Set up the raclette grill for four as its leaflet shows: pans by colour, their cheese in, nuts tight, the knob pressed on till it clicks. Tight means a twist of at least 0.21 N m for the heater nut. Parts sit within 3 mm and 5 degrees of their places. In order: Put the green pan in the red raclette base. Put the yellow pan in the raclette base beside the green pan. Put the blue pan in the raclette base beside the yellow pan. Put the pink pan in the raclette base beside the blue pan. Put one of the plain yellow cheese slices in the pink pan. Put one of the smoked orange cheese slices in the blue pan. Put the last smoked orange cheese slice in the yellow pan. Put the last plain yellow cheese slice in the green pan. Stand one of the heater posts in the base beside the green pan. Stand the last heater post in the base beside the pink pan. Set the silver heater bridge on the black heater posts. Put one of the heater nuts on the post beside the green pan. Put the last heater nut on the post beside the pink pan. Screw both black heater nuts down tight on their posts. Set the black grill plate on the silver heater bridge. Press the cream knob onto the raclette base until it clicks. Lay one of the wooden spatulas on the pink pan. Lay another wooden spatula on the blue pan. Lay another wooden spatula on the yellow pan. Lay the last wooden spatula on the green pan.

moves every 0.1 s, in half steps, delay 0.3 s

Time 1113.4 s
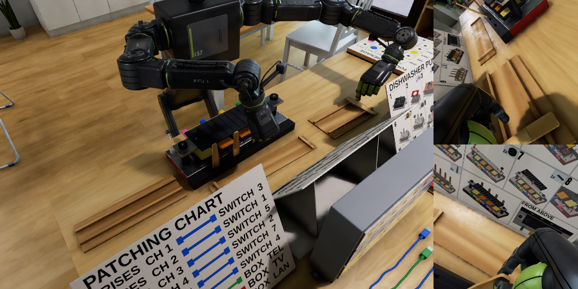C545 R523655416492586550554546429000t516539624i517554625m507545563r490543556l478542551e438606427 L625675484500600500582500557024t515480625i515426626m506456574r490460566l478461560e601623552

R491506506497502497500 L496530501
R484498510490500492500 L498514501
R477490516482500486500 L496504501
R475488521476500481500
R473490522474500480500
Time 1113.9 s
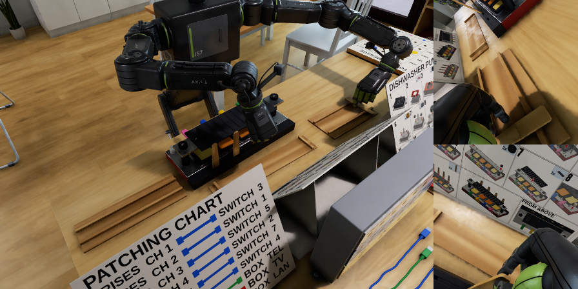C545 R522658417495587548553543427000t516539624i517554625m507545563r490543556l478542551e435606426 L625684484500600500583500556024t515480625i515426626m506456574r490460566l478461560e601627552

R475492523476500481500
R478494525477500485500
R486500533473498491500
R495506536470498498500
R499506527480498501500
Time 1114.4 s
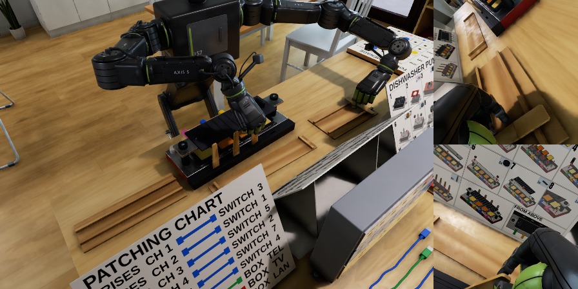C545 R517656421509595529558519421000t516539624i517554625m507545563r490543556l478542551e421605426 L625685484500600500583500556024t515480625i515426626m506456574r490460566l478461560e601627552

R499502511
hold
hold
hold
hold
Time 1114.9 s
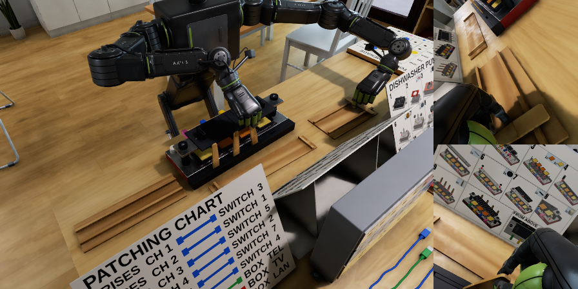C545 R516657427512599510560501420000t516539624i517554625m507545563r490543556l478542551e419603427 L625685484500600500583500556024t515480625i515426626m506456574r490460566l478461560e601627552

hold
R496498501 L496494501
hold
L496496501
Rt501510496i502488495
hold
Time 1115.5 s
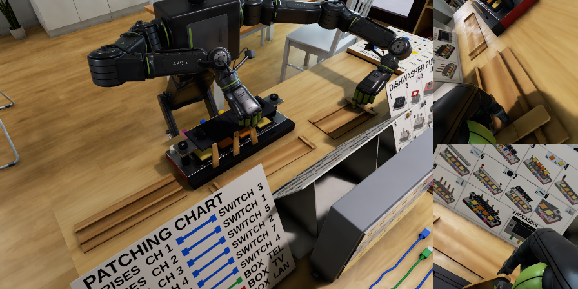C545 R516657427512599511560502420000t516539624i517554625m507545563r490543556l478542551e419603427 L625685484500600500583500556024t515480625i515426626m506456574r490460566l478461560e601627552

R499498504497502503500 L496498501t500496499i500504499
R505500509490502509500e530480502 L496502501t501492499i501508499m500500498r500500498l501500498
R508500514485500514500 L496504499t500498500i500502500m500501500r501500500l501500500
R510502514483500515500 L496506499t500495499i500505499m500500498r500500499l500500499
R510504516485500514500 Lt500497500i499503500m500500501r500500501l500500501
R511508518487500512500
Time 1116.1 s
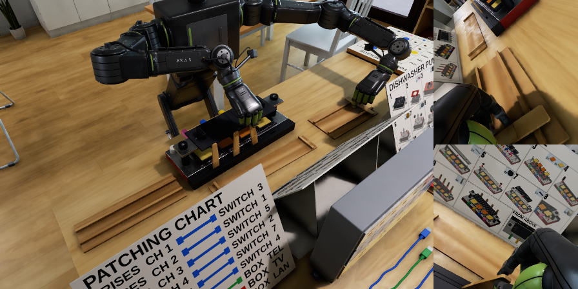C545 R516657428508599506559500419000t516538623i517553625m507545563r490543556l478542551e422601427 L624685484500600500583500556016t515475624i516431625m506456573r490460565l479461559e601627552

R508510516490500509500 Lt500498501r500500501
R505508511493500506500 Lt500498500i500503500
R502506506 Lt500497500i500504500
Lt500496500
L498498501t500498500i500501500
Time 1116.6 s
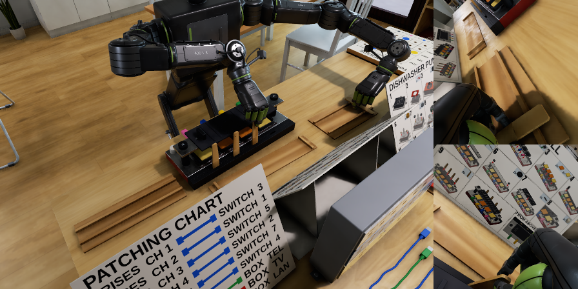C545 R519659432497600494559497419000t516538623i517553625m507545563r490543556l478542551e433597429 L624686484500600500583500556011t515472624i515434625m506457574r490460566l479461560e601628552

Lt500494498i501505498m500500498r500500498l500500498
Li501506498m500500497r500500497l501500497
Lt500493498i501508498m500500497
Rt501509497i501492497 L496494501m500500497r500500497l501499497
Rt500503499i500497499 L496480501m500500497r500500497
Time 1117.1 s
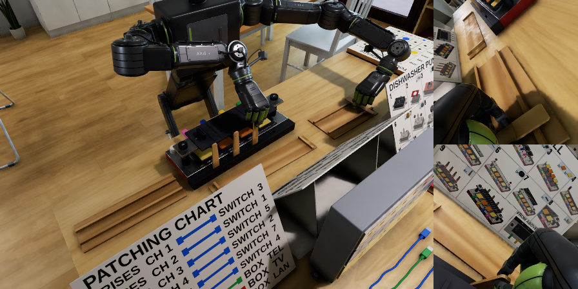C545 R520660432496600494559497419000t516538623i517553625m507545563r490543556l478542551e435597429 L624686484500600500583500556009t515470624i515436625m506457573r490460565l479461559e601628552

R498496501t500499500i500501500 L494464500498500499500m500500497l500500498
R498494501t500497500i500503500 L472452489493500496500m500500497r500500497l500500498e502476524
R498488501t500496500i500504500 L446444477490500492500
R496466499 L427450468484500488500m500500497r500499498l500499498
R495444495502500499500t500497500i499505500m500500502r500499502l500499501 L417458460479500485500
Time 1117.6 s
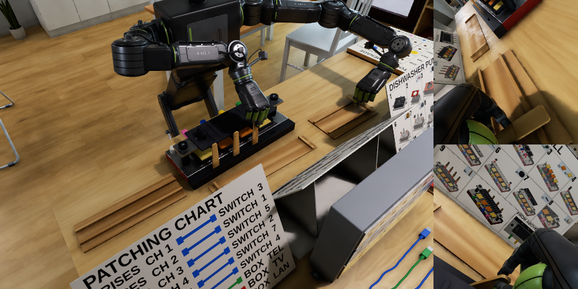C545 R520660432496600494559497419000t515536624i516554625m507545563r490543556l478542551e435597429 L624682483501600499583500556009t515470624i515436625m506456568r490460561l479460555e601626553

R491424482507500502500i499505500m500499505r500497503l501498505e482468511 L409462454477498485500
R486412464514500507500t500497500i499505500m500499504r500498506l500499504e480468511 L407464452476498486500t501492499m500499499r499499499l500499499
R485402450521500509500t500497501m500499507r500499504l501498504e482474509 L406464450476500486500
R483400443523498510500t500497501i500504501l500499504e494476510 L409462454477500485500
R482400439524498512500m500500505r500500502l501499504 L407464452477500485500
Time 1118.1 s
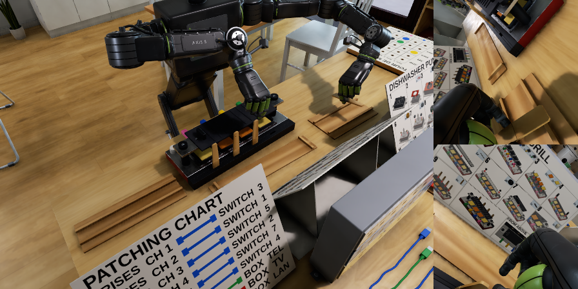C545 R519647429495600497559501419005t515532624i516561625m507544566r490540558l478540553e433593430 L603670472514598483582499557009t515470624i515436625m506456565r490459558l479459553e601622563

R484400440524500512500t500498500i500503500r500500502 L405466453477498483500
R486412448522500511500m500500502r500500502 L406464450477498483500e501486467
R489430459517498508500r500500502l500500501 L406464450477500485500e500482454
R493460475509500504500i499500500r500500502 L405462453476500486500e498482447
Rr500500502 L402466460477500483500
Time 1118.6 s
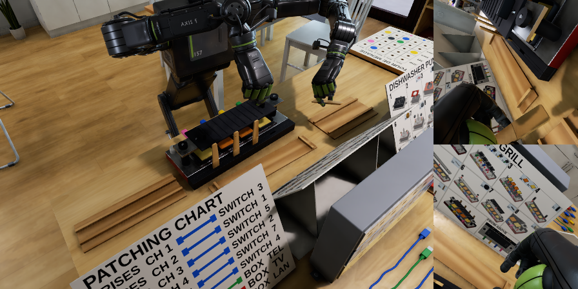C545 R515620414485597519558525422011t515528624i516566626m507543573r490540563l479539559e433586433 L580661458528589463581498558009t515470625i515436625m506455564r490459557l478459552e601620562

L403462462475500484500
R494498502 L407464461476498486500
R496498501 L412466457477498485500
L413466453477498483500
L413464453477498483500e465494400
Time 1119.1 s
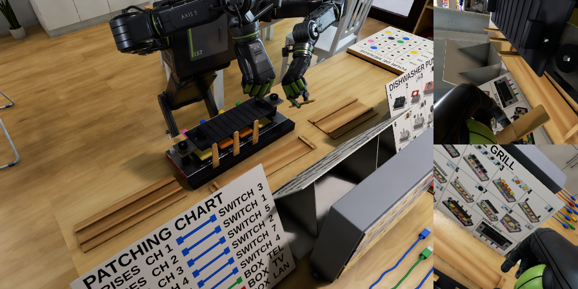C545 R514614410482595525557531424012t515528624i515566625m507543574r490540566l478539560e438584435 L555651445540574446581499558009t515470625i515436625m506455564r490459557l478459552e600616547

L411464453477500483500e454490398
L409468452477500483500e444494397
L404478449477500483500e433500396
L404490449475500484500e424510400
L409498454475498484500e421516411
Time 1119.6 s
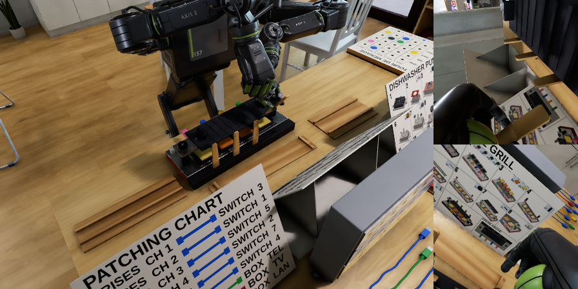C545 R514614410482595525557531424012t515528624i515566625m507543574r490540566l478539560e438584435 L532642432550554433580499560009t515470625i515436625m506455564r490459557l478459552e592614521

L426500464480498487500e430514432
L449502478487500491500
L475498490493502496500
hold
L501498504
